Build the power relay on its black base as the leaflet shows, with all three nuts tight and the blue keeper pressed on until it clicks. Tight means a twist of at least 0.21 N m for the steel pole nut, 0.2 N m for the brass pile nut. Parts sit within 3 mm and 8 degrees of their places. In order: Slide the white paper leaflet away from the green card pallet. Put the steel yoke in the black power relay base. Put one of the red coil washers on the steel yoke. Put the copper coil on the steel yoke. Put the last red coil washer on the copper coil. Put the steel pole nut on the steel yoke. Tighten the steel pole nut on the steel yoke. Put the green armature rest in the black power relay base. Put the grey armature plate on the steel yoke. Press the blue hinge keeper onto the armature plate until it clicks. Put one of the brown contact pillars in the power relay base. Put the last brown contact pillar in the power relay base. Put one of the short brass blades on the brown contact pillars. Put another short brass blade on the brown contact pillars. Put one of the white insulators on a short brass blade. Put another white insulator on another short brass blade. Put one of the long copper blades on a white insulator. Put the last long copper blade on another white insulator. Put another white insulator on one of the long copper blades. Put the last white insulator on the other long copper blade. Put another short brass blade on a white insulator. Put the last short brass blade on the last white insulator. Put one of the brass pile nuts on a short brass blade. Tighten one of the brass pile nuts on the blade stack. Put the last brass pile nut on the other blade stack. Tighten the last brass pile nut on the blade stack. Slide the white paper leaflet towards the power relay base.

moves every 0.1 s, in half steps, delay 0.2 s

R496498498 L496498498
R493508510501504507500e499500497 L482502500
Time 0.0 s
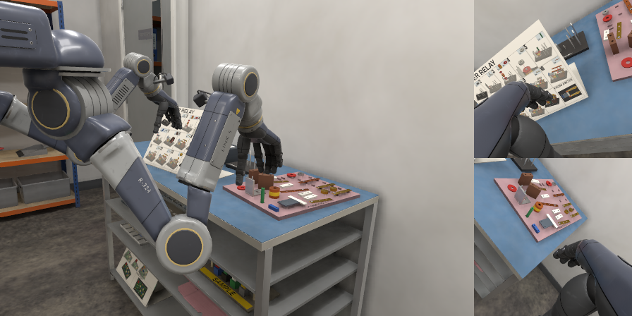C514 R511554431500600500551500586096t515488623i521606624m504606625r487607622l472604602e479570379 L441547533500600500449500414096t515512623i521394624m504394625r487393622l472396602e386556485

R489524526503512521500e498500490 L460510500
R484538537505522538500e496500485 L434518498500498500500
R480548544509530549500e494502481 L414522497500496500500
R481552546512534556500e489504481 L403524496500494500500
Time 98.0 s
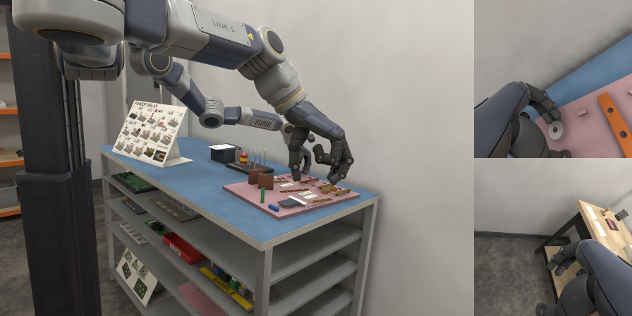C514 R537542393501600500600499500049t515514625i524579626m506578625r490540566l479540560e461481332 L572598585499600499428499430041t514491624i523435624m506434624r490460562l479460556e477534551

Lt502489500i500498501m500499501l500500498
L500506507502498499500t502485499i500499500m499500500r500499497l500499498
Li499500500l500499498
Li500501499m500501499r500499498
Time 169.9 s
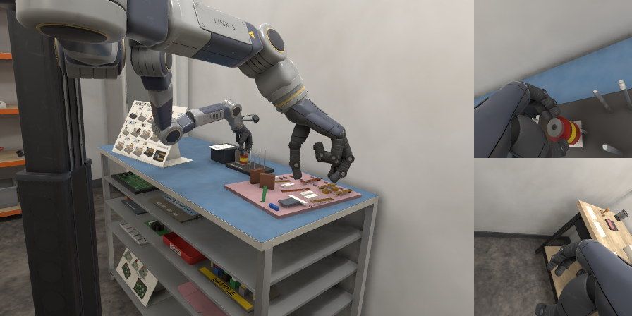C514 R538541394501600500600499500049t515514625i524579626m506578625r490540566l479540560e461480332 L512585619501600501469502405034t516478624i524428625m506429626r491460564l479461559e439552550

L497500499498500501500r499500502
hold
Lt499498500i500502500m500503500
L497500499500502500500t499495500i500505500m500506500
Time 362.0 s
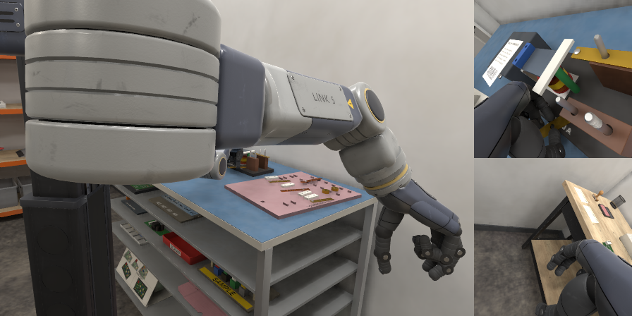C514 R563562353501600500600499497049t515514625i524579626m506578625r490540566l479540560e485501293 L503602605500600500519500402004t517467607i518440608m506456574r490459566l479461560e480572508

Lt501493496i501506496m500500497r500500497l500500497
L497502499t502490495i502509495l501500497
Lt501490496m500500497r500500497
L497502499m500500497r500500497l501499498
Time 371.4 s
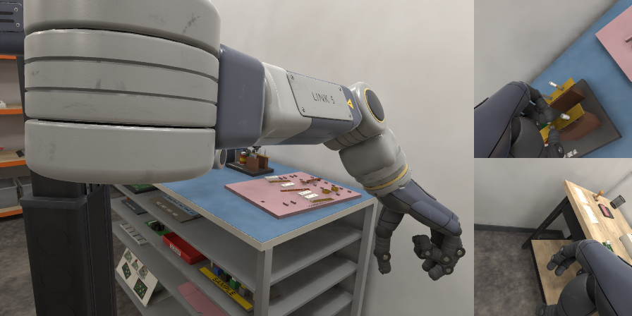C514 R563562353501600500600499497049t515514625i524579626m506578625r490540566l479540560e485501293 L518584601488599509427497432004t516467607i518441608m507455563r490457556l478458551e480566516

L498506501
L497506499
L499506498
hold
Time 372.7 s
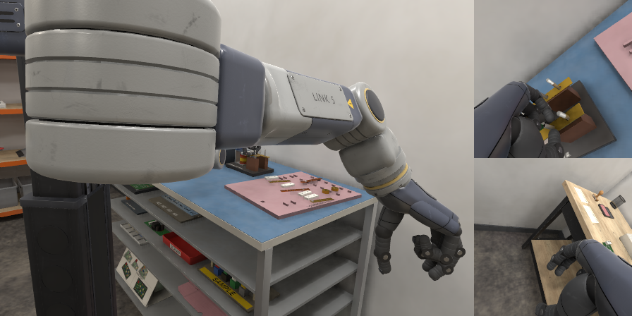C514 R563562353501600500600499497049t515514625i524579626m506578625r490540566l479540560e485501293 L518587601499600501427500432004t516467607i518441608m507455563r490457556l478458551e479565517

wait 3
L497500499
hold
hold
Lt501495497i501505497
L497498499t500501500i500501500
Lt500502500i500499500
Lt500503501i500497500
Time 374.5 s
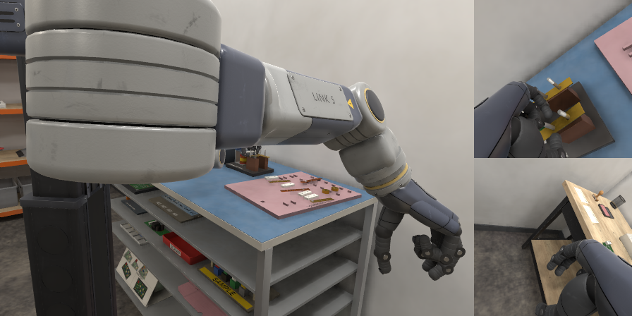C514 R563562353501600499600499497049t515514625i524579626m506578625r490540566l479540560e485501293 L518587601500600500427500432013t517473606i517434608m507456572r490460562l478460556e479565517

Lm500500501r500500502
Lr500500502l500500502
L501496497r500500502l500500502
L502492496
L503490493
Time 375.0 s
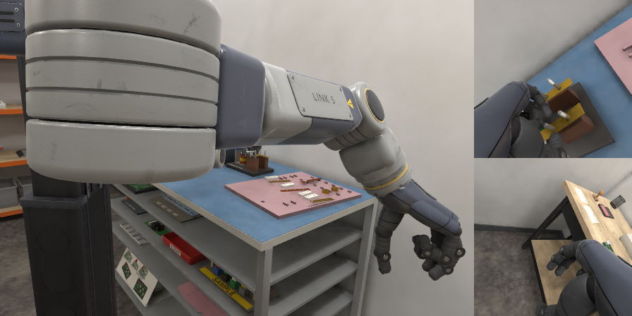C514 R563562353501600500600499497049t515514625i524579626m506578625r490540566l479540560e485501293 L518586601500600500427500432013t517473606i517434607m507457574r490459565l478460558e479565517

L504488495
L505492497
L507496500
L508498502
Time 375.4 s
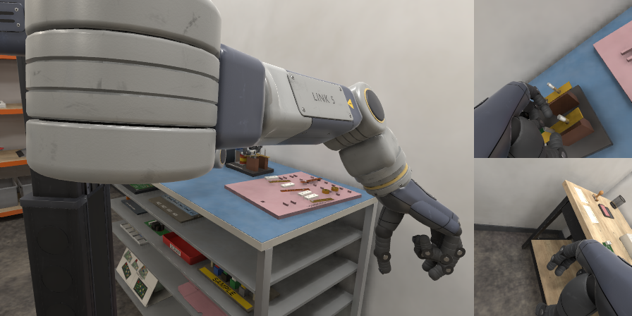C514 R563562353501600500600499497049t515514625i524579626m506578625r490540566l479540560e485501293 L520585600500600500427500432013t517473606i517434607m507457574r490459565l478460559e480565517

L508498502
L507500503
L507504503
L504506502
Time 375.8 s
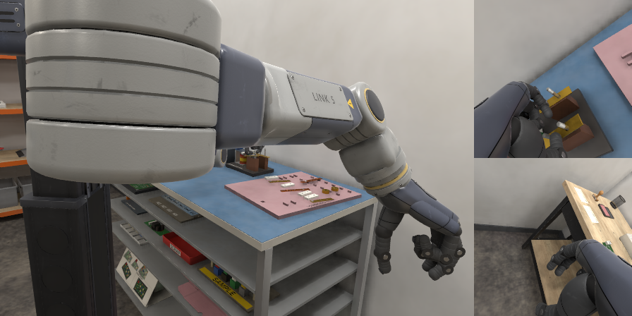C514 R563562353501600500600499497049t515514625i524579626m506578625r490540566l479540560e485501293 L522585601500600500427500432013t517473606i517434607m507457574r490459565l478460559e481564518

L500506500
L497506499
L499506498
L499506498
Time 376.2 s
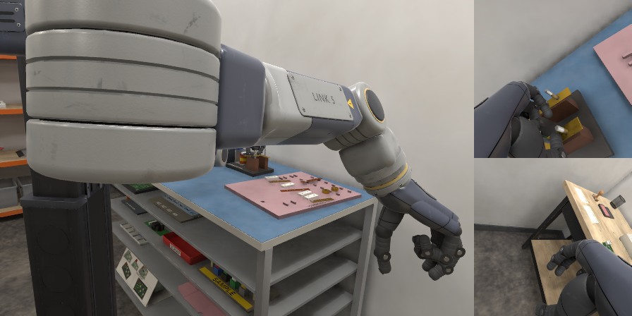C514 R563562353501600500600499497049t515514625i524579626m506578625r490540566l479540560e485501293 L523586601500600500427500432013t517473606i517434607m507457574r490459565l478460559e481564517

L496506498
L496504498
hold
hold
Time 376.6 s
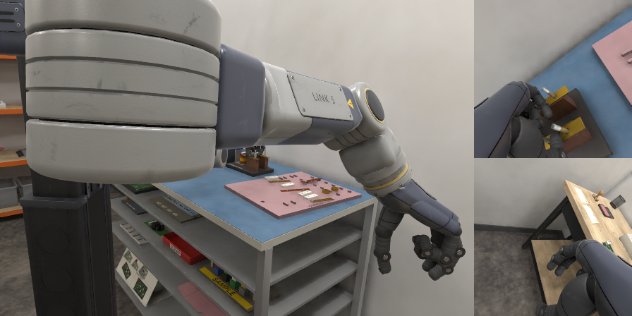C514 R563562353501600500600499497049t515514625i524579626m506578625r490540566l479540560e485501293 L523588601500600500427500432012t517473606i517434607m507457574r490459565l478460559e481565517

L497482499t500500501
L497462499
L500446500
L499442498
L499450498
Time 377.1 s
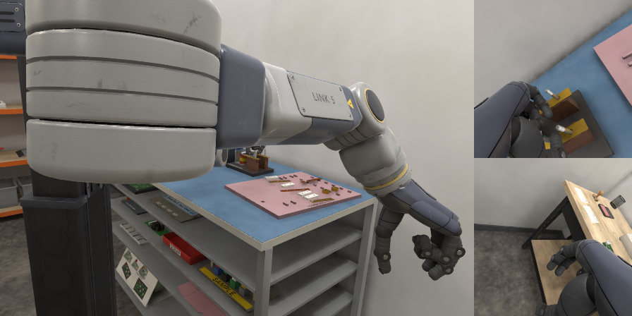C514 R563562353501600499600499497049t515514625i524579626m506578625r490540566l479540560e485501293 L523581601500600500427500432013t517473607i517434607m507457574r490459566l478460559e481563519

L496464498
L497480499
hold
L499498498
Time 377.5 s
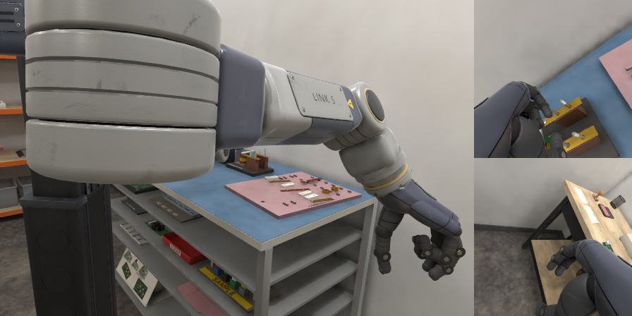C514 R563562353501600500600499497049t515514625i524579626m506578625r490540566l479540560e485501293 L523573601500600501427500432013t517473607i517434607m507457574r490459566l478460559e482560521

hold
hold
Le492500503
L498494501e483498507
L499492503502500499500e473498511
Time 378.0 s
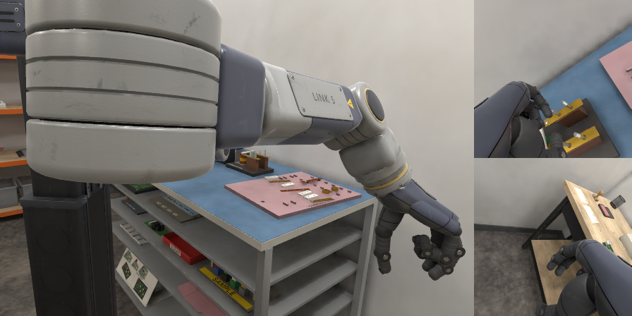C514 R563562353501600500600499497049t515514625i524579626m506578625r490540566l479540560e485501293 L523573601500600500427500432013t517473607i517434607m507457574r490459566l478460559e482560522

Le463498513
Le459496511
L496502498e462496508
L497506495e473498506
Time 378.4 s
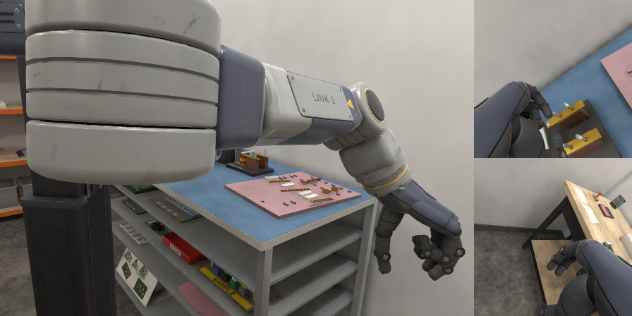C514 R563562353501600499600499497049t515514625i524579626m506578625r490540566l479540560e485501293 L523572601500600501427501432013t517473607i517434607m507457574r490459566l478460559e474559524

L497504495498500501500e485500503
hold
hold
hold
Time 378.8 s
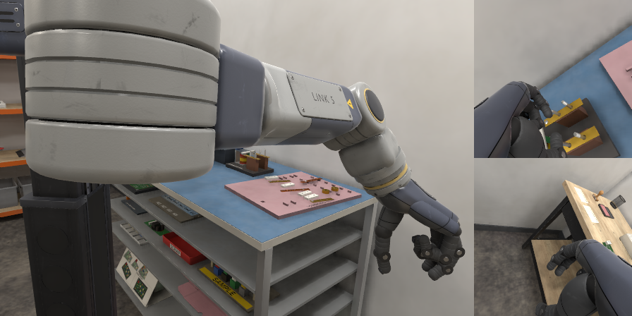C514 R563562353501600500600499497049t515514625i524579626m506578625r490540566l479540560e485501293 L523573601499600501427500432013t517473607i517434607m507457574r490459566l478460559e470559525

L503482491499492498500
L510468479499480498500
L525476454500468500500
L538494431500458500500
L543510421500448500500
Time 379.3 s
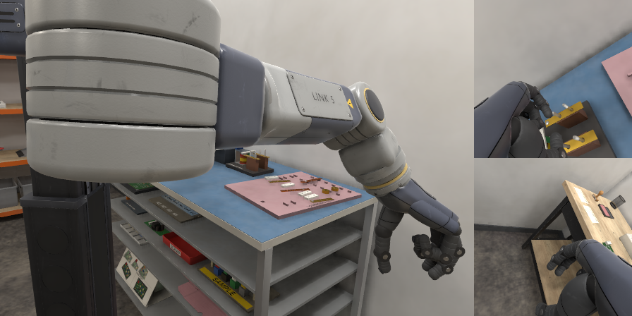C514 R563562353501600499600499497049t515514625i524579626m506578625r490540566l479540560e485501293 L524569598500600500435500424013t517473607i517434607m507457574r490459566l478460559e472560523

L544522418500442500500
L543528421500438500500
L544530425500438500500
L543530428498438501500
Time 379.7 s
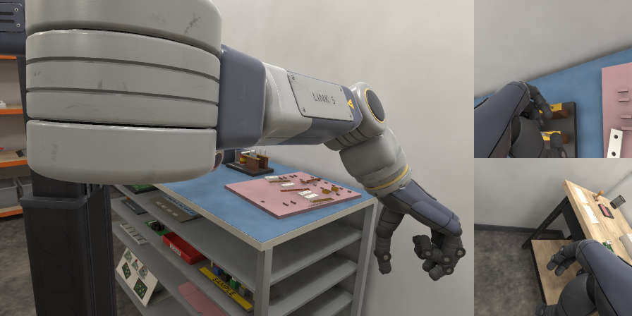C514 R563562353501600499600499497049t515514625i524579626m506578625r490540566l479540560e485501293 L535573578501600500476501403013t517473607i517434607m507457574r490459566l478460559e479568513

L544530425498440501500e548498478
L545534424500440500500e550494478
L542538423500440500500e555492475
L538540431500450500500
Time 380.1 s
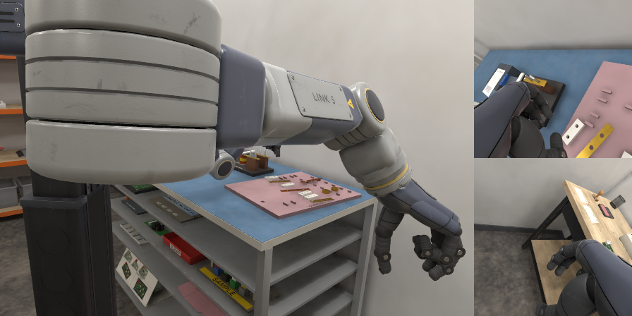C514 R563562353501600499600499497049t515514625i524579626m506578625r490540566l479540560e485501293 L544579564501600500517500401013t517473607i517434607m507457574r490459566l478460559e489569507

L531540446500460500500
L518536466498472501500
L509530482498482501500
L503518493
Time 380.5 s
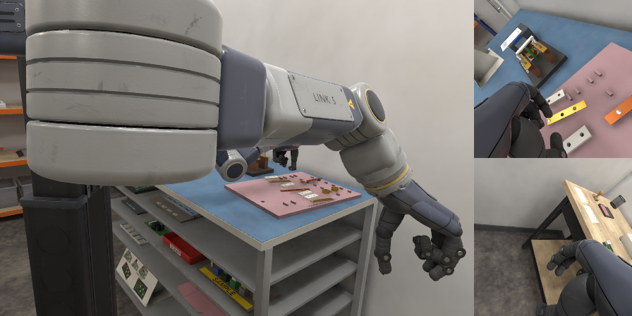C514 R563562352501600500600499497049t515514625i524579626m506578625r490540566l479540560e485501293 L552589550500600501550501413013t517473607i517434607m507457574r490459566l478460559e498568502

hold
hold
hold
hold
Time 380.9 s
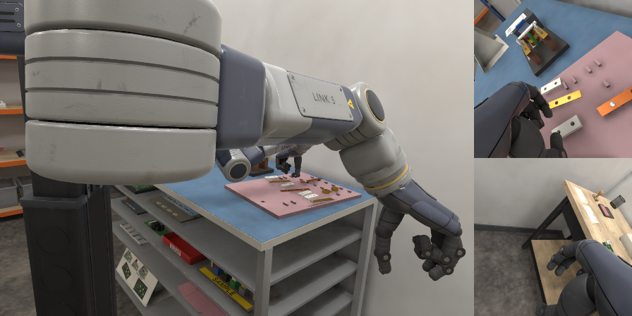C514 R563562352501600500600499497049t515514625i524579626m506578625r490540566l479540560e485501293 L553592549500600501555501416013t517473607i517434607m507457574r490459566l478460559e499568501

hold
L498498501
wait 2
L503514508
L507530514
L509538513499498498500
L508540512
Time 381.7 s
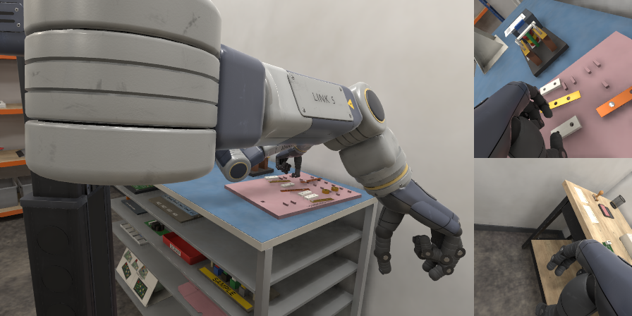C514 R563562352501600500600499497049t515514625i524579626m506578625r490540566l479540560e485501293 L554595550500600500555501416013t517473607i517434607m507457574r490459566l478460559e499568501

L503534508
L498526501
L497514499
hold
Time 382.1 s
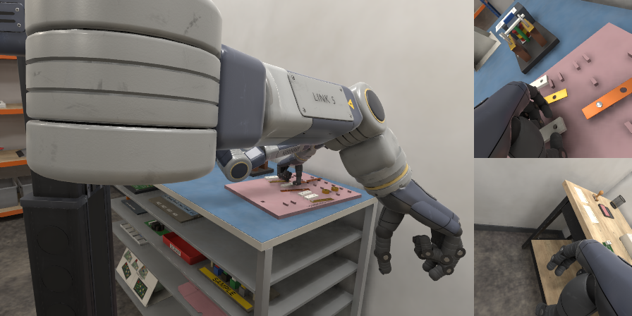C514 R563562353501600500600499497049t515514625i524579626m506578625r490540566l479540560e485501293 L555602552500600500555500417013t517473607i517434607m507457574r490459566l478460559e499568500

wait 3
L497500499
L497502499t500499499
hold
hold
L499502498i500500501
hold
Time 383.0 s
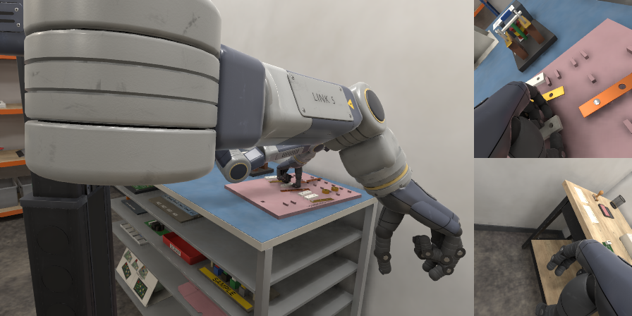C514 R563562352501600500600499497049t515514625i524579626m506578625r490540566l479540560e485501293 L555604552500600500555500417011t517472606i517434607m507457574r490459566l478460559e499569500

Lt500501501
hold
Lt500496501i500504501
Lt500495500
Li500504501
Lt500501500i500501500
Lt500500499i500502499
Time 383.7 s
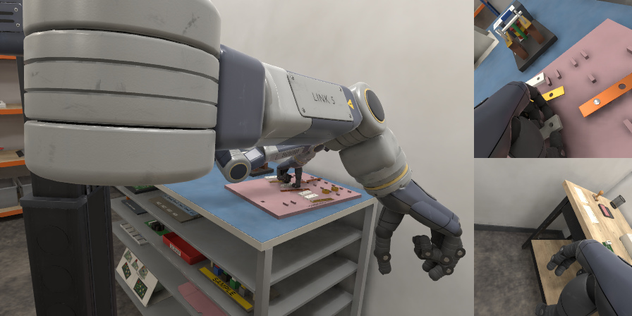C514 R563562352501600500600499497049t515514625i524579626m506578625r490540566l479540560e485501293 L555603552500600500555500417007t517469607i518436608m507457574r490459566l478460559e499569500

Lt501497498i501504498m500500497r500500497l501500498
Lt501495498i501505498
Lm500500497l501499497
Lt500495498i501506498m500500497r500500497
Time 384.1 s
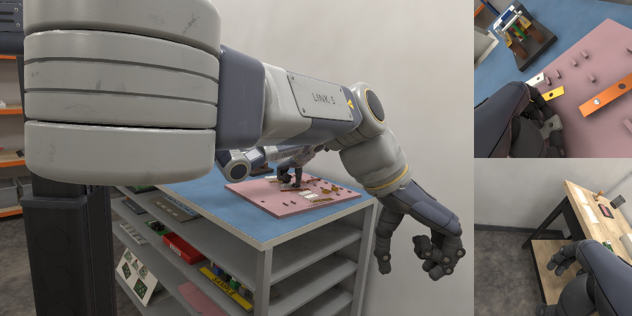C514 R563562352501600500600499497049t515514625i524579626m506578625r490540566l479540560e485501293 L555604552500600500555500417007t518469606i518437607m507457572r490459563l479460558e499569500

L498488501500502500500m500500497l500500498
L498466501500506500500m500500497r500500497l500500498
L495444511502518499500m500500497r500500497l500500498
L486430526500534500500
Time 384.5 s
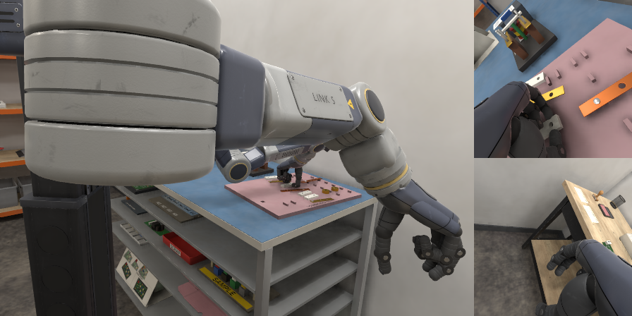C514 R563562352501600500600499497049t515514625i524579626m506578625r490540566l479540560e485501293 L555602552500600500554500416007t518469606i518438607m507457568r490459561l479460555e499568500

L479430543500546500500m500500497r500499497l500499498
L477440559500552500500
L474452566500554500500
L471460568500556500500t500495498m500499498r500499499l500499498
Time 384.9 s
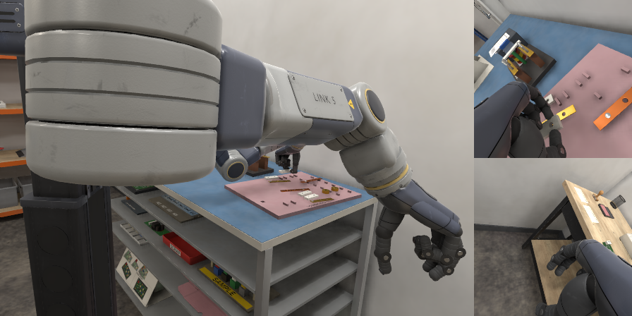C514 R563562352501600500600499497049t515514625i524579626m506578625r490540566l479540560e485501293 L552586561500600500524500403007t518469606i518438607m507456565r490459557l478459553e493568505

L470466566500556500500e459496532
L469470564500556500500e460490534
L470470566502556499500m500499499r499499499
L469468569501554497500
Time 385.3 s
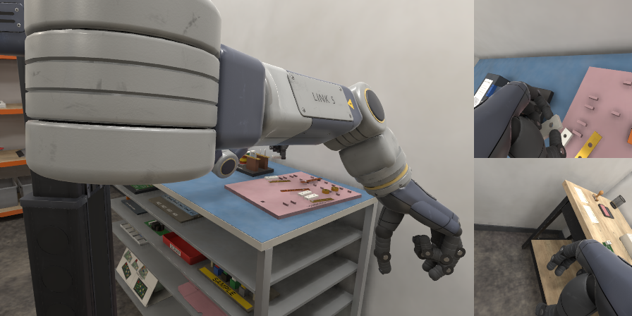C514 R563562353501600500600499497049t515514625i524579626m506578625r490540566l479540560e485501293 L546579576500600500481500402007t518469606i518438607m507456563r490458557l478458551e485567513

L469470572499554498500
L468472574500554500500
L466482576502552499500
L464498575502548499500
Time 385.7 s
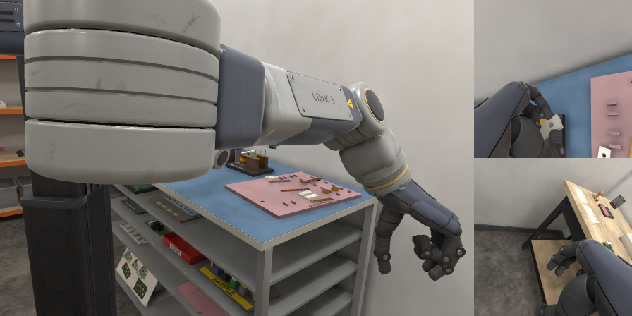C514 R563562353501600500600499497049t515514625i524579626m506578625r490540566l479540560e485501293 L541573590500600499447499415008t518469606i518438607m507455562r489457556l478458551e480560522

L471514561500534500500
L483526533500516500500
L493524512
L497512502
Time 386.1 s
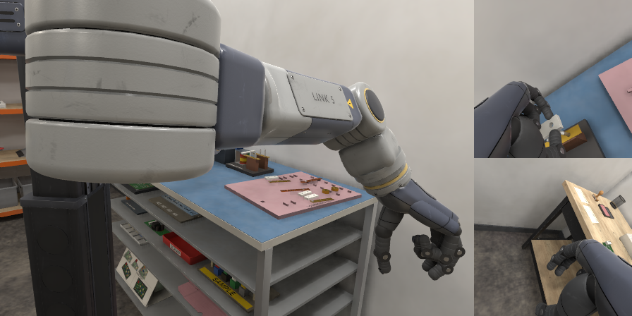C514 R563562353501600499600499497049t515514625i524579626m506578625r490540566l479540560e485501293 L534575605500600499424499435008t518469606i518438607m507455562r489457556l478458551e478552529

hold
hold
hold
hold
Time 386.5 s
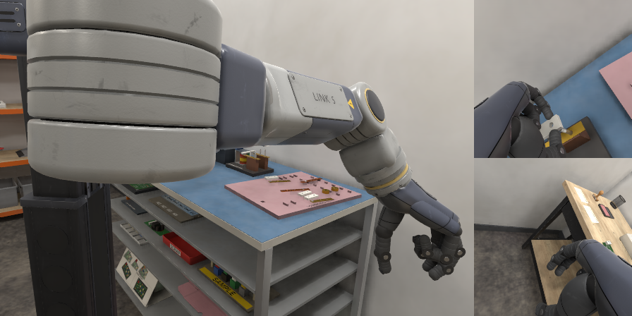C514 R563562353501600500600499497049t515514625i524579626m506578625r490540566l479540560e485501293 L534576606500600499424500435008t518469606i518438607m507455562r489457556l478458551e477552529

L498498497
hold
L498498497
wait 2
L496502493502500496500
L496506491503500493500
L496506493
